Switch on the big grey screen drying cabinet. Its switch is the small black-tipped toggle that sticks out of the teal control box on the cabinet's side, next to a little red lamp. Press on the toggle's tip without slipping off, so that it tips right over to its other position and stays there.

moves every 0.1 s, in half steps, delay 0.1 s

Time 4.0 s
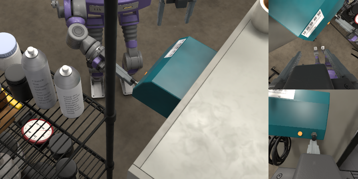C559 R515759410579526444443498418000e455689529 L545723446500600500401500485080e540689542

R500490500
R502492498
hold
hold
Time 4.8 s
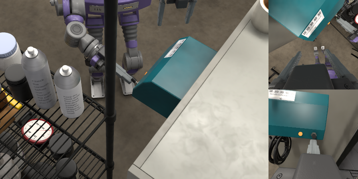C559 R513758412579526445443498418000e454688531 L546723446500600500401500485080e540689542

R437492542500500500540
R431486549500500500540
R430482551500500500540
R435480550500500500531
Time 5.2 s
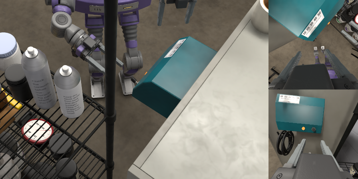C559 R499756421579526444443498418057e452685539 L546723446500600500401500485080e540689542

R448482539
R463488528
R482494514
R496498504
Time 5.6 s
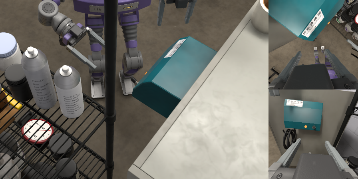C559 R489752429579526444443498418080e451682548 L546723446500600500401500485080e540689542

hold
hold
hold
hold
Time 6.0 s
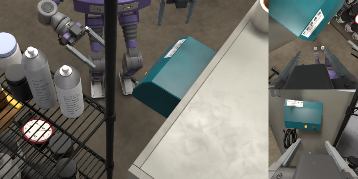C559 R489752429579526444443498418080e451682548 L546723446500600500401500485080e540689542

hold
hold
hold
hold
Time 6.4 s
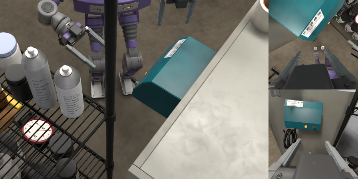C559 R489752429579526444443498418080e451682548 L546723446500600500401500485080e540689542

hold
hold
hold
hold
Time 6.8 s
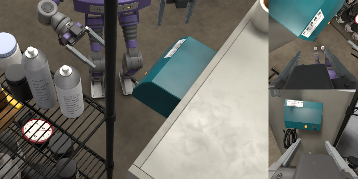C559 R489752429579526444443498418080e451682548 L546723446500600500401500485080e540689542

hold
hold
hold
hold
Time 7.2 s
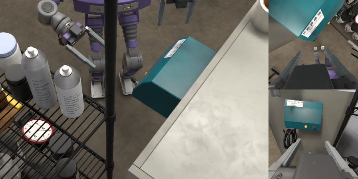C559 R489752429579526444443498418080e451682548 L546723446500600500401500485080e540689542

done
